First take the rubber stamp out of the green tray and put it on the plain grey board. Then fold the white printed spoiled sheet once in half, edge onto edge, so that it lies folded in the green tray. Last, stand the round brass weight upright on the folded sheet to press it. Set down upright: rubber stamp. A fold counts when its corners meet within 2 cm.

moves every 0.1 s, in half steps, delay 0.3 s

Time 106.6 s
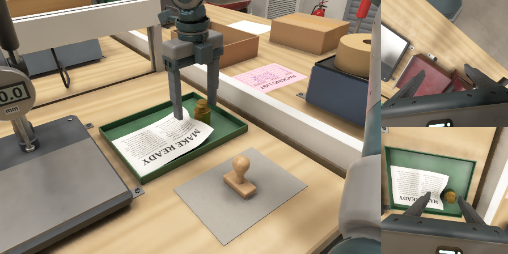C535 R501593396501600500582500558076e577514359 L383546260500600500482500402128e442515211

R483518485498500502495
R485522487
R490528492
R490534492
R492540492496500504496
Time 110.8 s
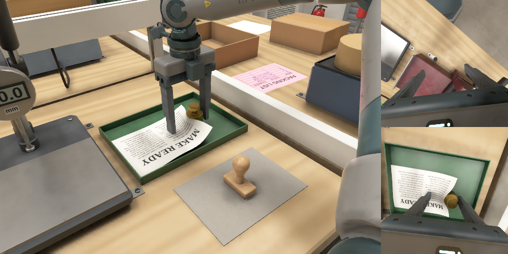C535 R497600393500600500581500558087e574516361 L383546261500600500482500402128e442514211

hold
R502498498500500500496
R502498498
R502498498500500500496
hold
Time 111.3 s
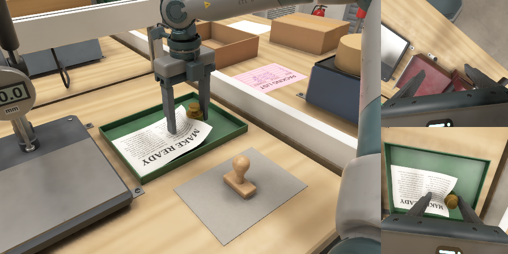C535 R497600393500600500581500558079e574516361 L383546261500600500482500402128e442514211

R502498498500500500496
hold
R502498498500500500496
hold
R500496498502500500496
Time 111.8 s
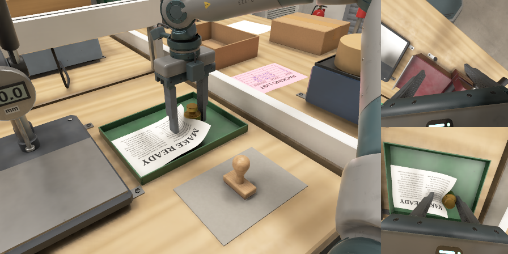C535 R497600393500600499581500558071e574516361 L383546261500600500482500402128e442514211

hold
R500496498502500500496
hold
R502498498500500500496
hold
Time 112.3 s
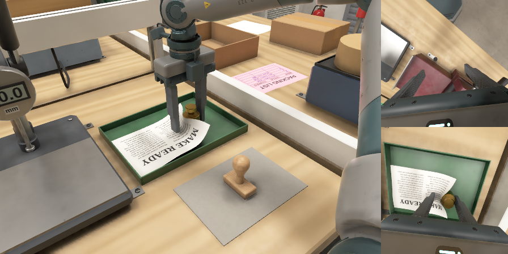C535 R497600393500600500581500558059e574516361 L383546261500600500482500402128e442514211

R502498498500500500496
hold
R502498496500500502496
hold
R502498496500500500496
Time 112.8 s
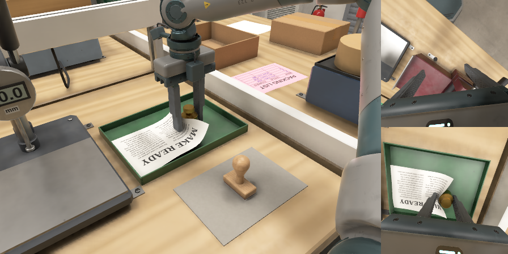C535 R497600393500600500581500558051e574516361 L383546261500600500482500402128e442515211

hold
R500498498500500500496
hold
R500498498500500500496
hold
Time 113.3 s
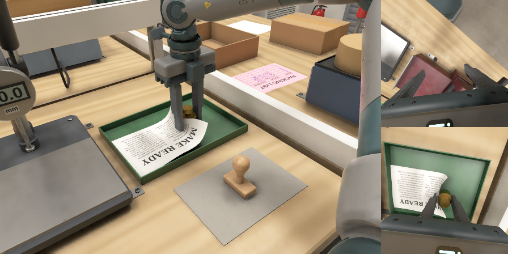C535 R497600393500600500581500558042e574516361 L383546260500600500482500402128e442515211

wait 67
R502482498500500500505
R502468498
R498452496
R494442492
R487444485
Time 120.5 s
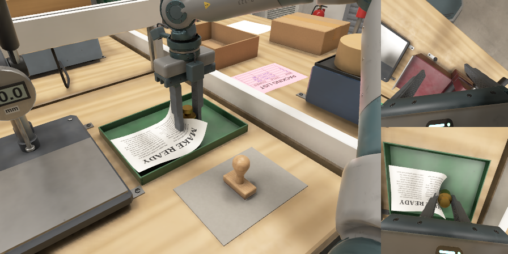C535 R497600393500600500581500558042e574515361 L383546261500600500482500402128e442515211

R479450481
R471460475
R465468470
R460478464
R456486462
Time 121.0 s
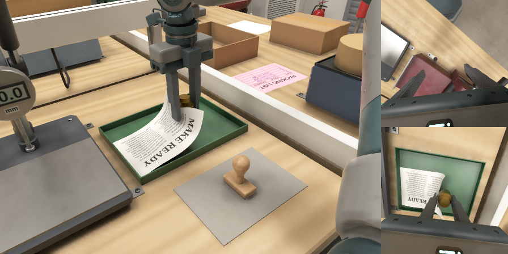C535 R495591391500600500581500558042e573513359 L383546260500600500482500402128e442514211

R456494462
R460500464
R473500475 L504500494
R487494485
L508498494
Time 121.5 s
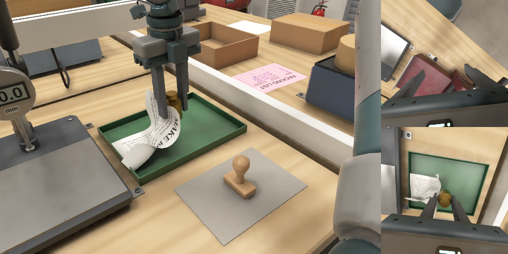C535 R487588385501600500581499558042e567510360 L383546261500600499482500402128e442514211

hold
L504502494
hold
hold
hold
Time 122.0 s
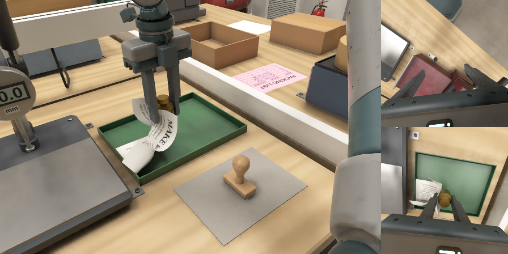C535 R484587383500600500581500558042e565509360 L383546261500600499482500402128e442514211

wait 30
R514496507500500502490
R527494517
R545496530
R554496538
R558500543
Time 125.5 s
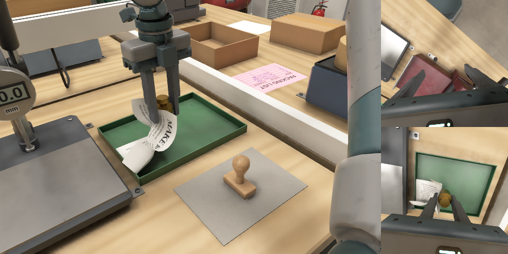C535 R484587383500600500581500558042e565509360 L383546261500600500482500402128e442514210

R558506543
R556514542
R556518542 L504500492
R556520542
R556522542
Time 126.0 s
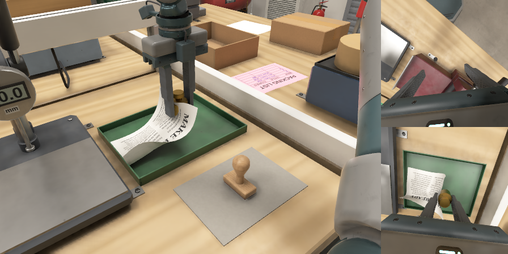C535 R493588390499600500581501558042e573512359 L383546261500600500482500402128e442514211

R554522542
R550524542
R541526534
R529528521
R518524511
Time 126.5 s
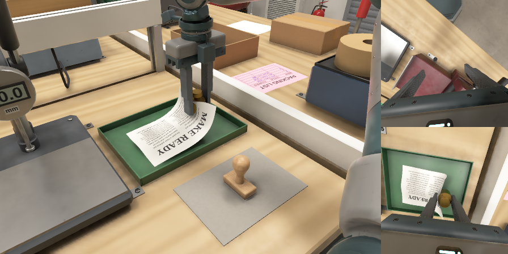C535 R503593399499600500581501558042e578515359 L383546260500600500482500402128e442514210

R510518504500500500520
R506510500
hold
hold
hold
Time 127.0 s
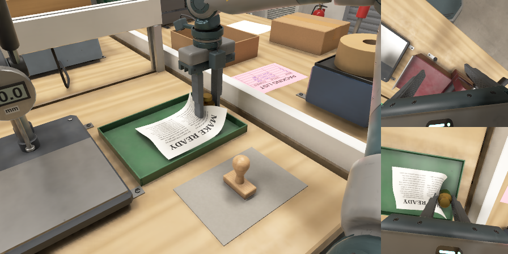C535 R509599404500600500581500558053e581517359 L383546260500600500482500402128e442513209

hold
R502504498
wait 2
R502490498
R502474498e498502502
R502452498e498496498
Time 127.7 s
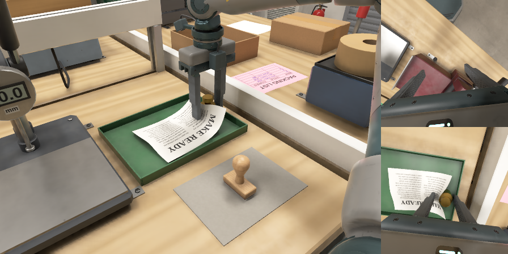C535 R509599404500600500581500558061e580517359 L383546260500600500482500402128e442514210

R500432496
R498422494
R496420492 L504500494
R492430492
R490440490
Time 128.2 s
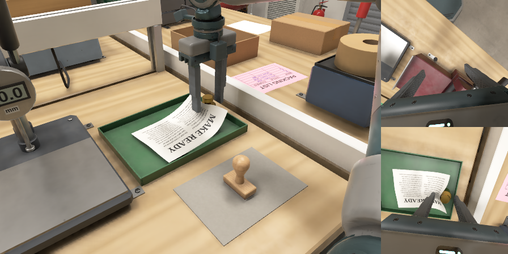C535 R509592404500600500581501558062e581517358 L383546261500600500482500402128e442514210

R492460492
R496476494
hold
hold
hold
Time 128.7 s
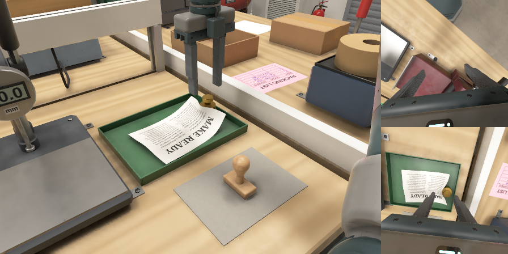C535 R507581403500600500581500558062e579512356 L383546260500600500482500402128e442515211

R487500483500500500513
R469504469500500500521
R448516450
R433530439
R427546435
R429560437
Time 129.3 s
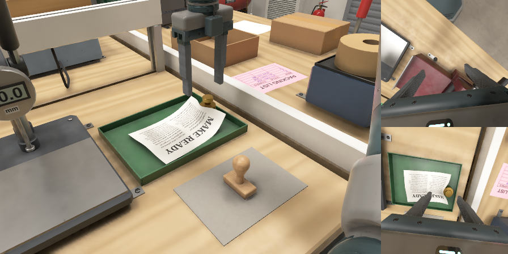C535 R505581401500600500581500558083e577511357 L383546261500600500482500402128e443515211

R446572450
R464576464
R481566481
R492552490
R498538494
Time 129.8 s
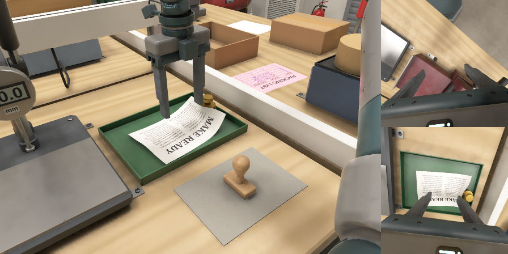C535 R493590391500600500581500558083e571512360 L383546260500600500482500402128e443515211

R500530496
R500524496
R500522498
R494516494
R487508487
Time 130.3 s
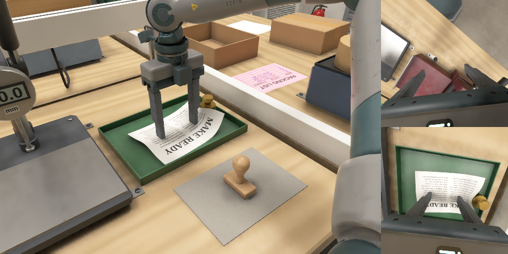C535 R490600388500600499581500558083e570515362 L383546261500600500482500402128e443515211

R481504481
R477502479
R475500479
R475500479
R483502483
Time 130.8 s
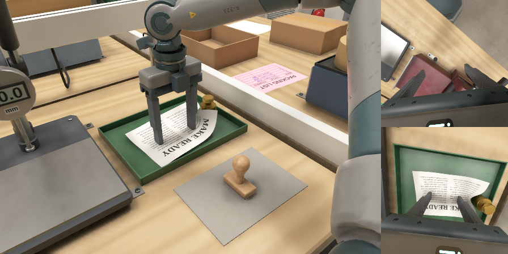C535 R488603387500600500581500558083e568517363 L383546260500600500482500402128e443515211

R490504490500500500509
hold
hold
hold
R500504496500500500510
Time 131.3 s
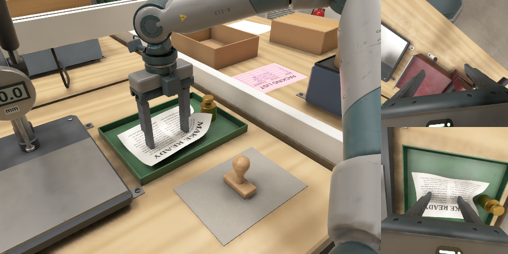C535 R484603384500600500581500558092e565517364 L383546260500600500482500402128e443515211

hold
R502504498500500500509
R502504498
hold
hold
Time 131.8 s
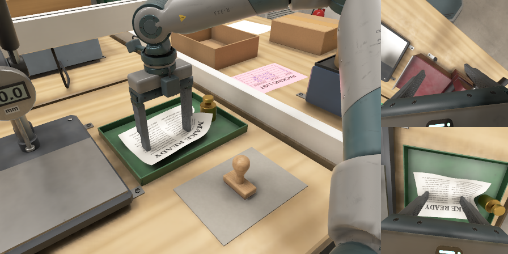C535 R484603384500600500581500558101e565517364 L383546260500600500482500402128e443515211

hold
hold
R502486498
R504466498500500500496
R506438502
R514416507500500500490
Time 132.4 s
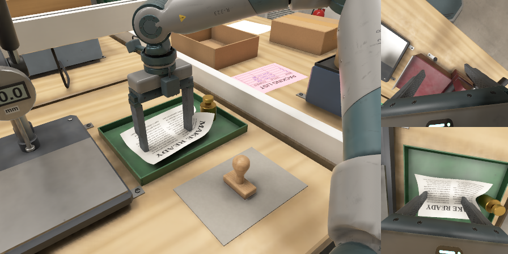C535 R484603384500600500581500558110e565517364 L383546260500600500482500402128e443515211

R527414519500500500490
R543424530500500500474
R552440540
R550452538
R539468528
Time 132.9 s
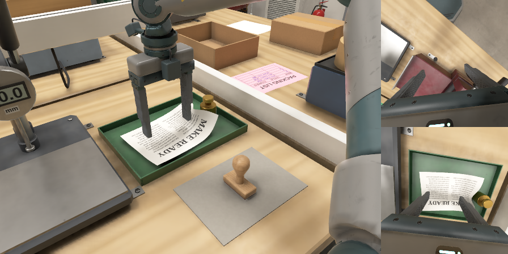C535 R485593385500600500581500558096e567513362 L383546260500600500482500402128e443515211

hold
hold
hold
hold
hold
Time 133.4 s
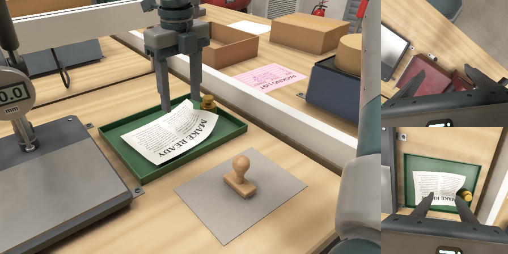C535 R493585392500600500581500558070e572511359 L383546261500600500482500402128e443515211

R516488509500500500488
R531482521500500500476
R547476534
R558476541
R566484547
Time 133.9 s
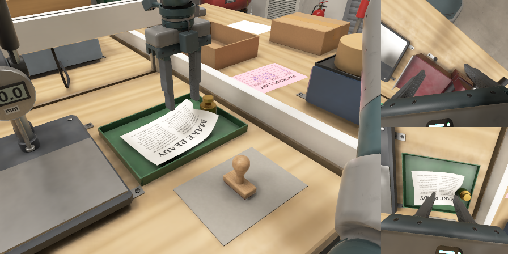C535 R494584393500600500581500558046e572511359 L383546261500600500482500402128e443515211

R568496547
R558518541
R545538528
R527548517
R514548507
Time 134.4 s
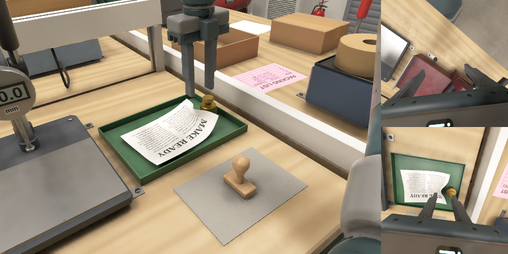C535 R507582402500600500581501558046e579513357 L383546260500600500482500402128e443515211

R506544500
R502540498
R502540498
R502540498
R500540498
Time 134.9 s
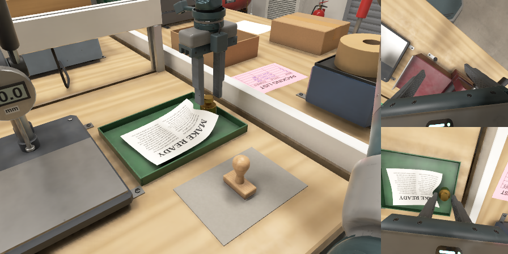C535 R510590405500600500581500558046e581516358 L383546261500600500482500402128e443515211

R500538496e499522512
R500536496 Le498496494
R500532496
R500522496
hold
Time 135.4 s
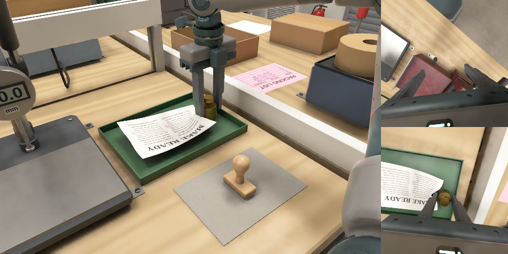C535 R510599404500600500581500558046e581519360 L383546261500600500482500402128e443515211

hold
hold
hold
hold
R500498498500500500479
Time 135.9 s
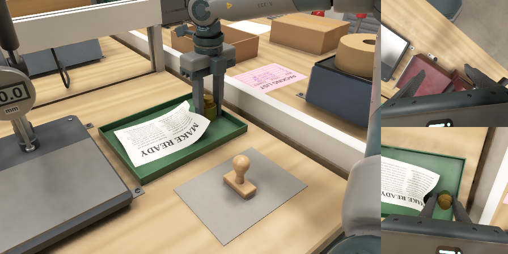C535 R509602404500600500581500558046e581520360 L383546261500600500482500402128e442514210

hold
hold
hold
hold
hold
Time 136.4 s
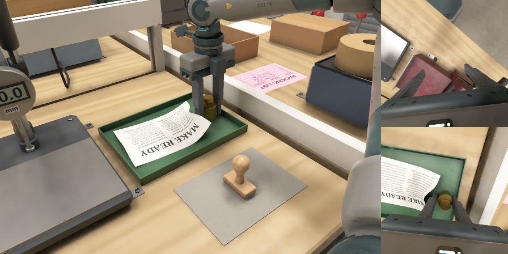C535 R509602404500600500581500558046e581520360 L383546260500600500482500402128e442514210

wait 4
R496490494
R491484488
R483484479
R481484473
R479486469
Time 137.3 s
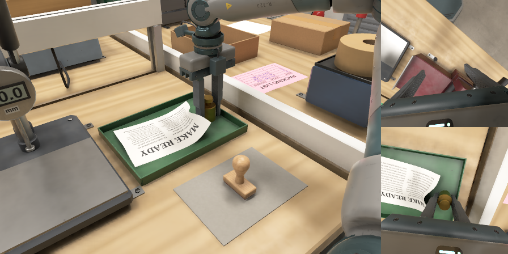C535 R509602404500600500581500558041e581520360 L383546261500600500482500402128e442514210

R479488467
R483492465
R488494461
R486492463
R481490465
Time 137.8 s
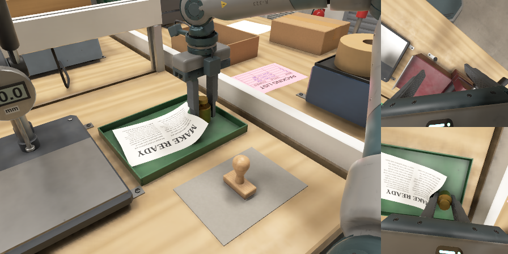C535 R505601400500600500581500558041e580519360 L383546261500600500482500402128e442514210

R477486469
R475486473
R473482475
R473480475
R473478477
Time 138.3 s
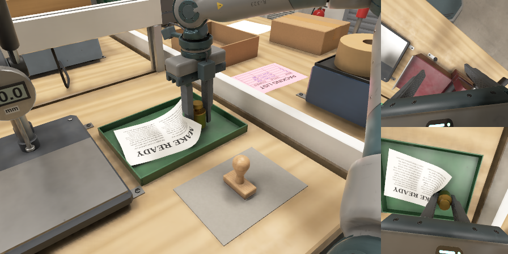C535 R502600394500600500581500558041e579518360 L383546261500600500482500402128e442514210

R477478479500500502500
R485484483
R492488490
hold
hold
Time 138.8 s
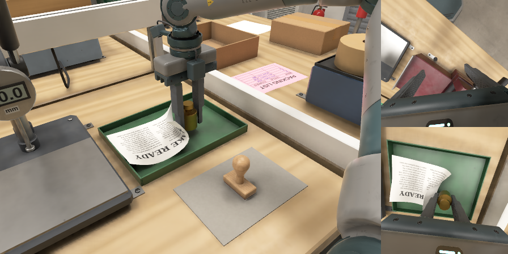C535 R497598389500600500581500558041e576517361 L383546261500600500482500402128e442514210

hold
hold
hold
hold
hold
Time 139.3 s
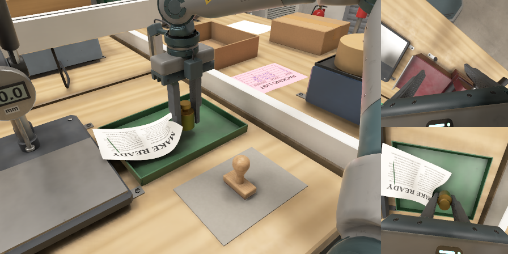C535 R495597388500600499581501558041e576517361 L383546261500600500482500402128e442514210

R511494513
R525496527
R540498546
R551500560
R557500567
